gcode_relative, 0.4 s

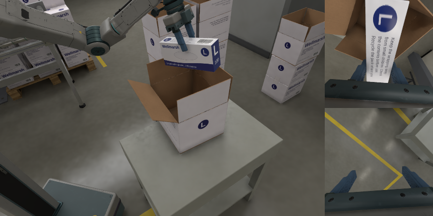R 723 -238 357, 0 0 -100, 0 100 0, 110. L 672 496 443, 36 -14 -92, 38 93 1, 52. Camera 797 -204 821, -25 67 -70, 96 25 -11

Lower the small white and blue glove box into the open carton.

T1 G91 G1 X0.8 Y0.1 Z-0.6
T2 G91 G1 X2.9 Y-9.2 Z-51.2 A2.8 B6.6 C-4.4 S46.2
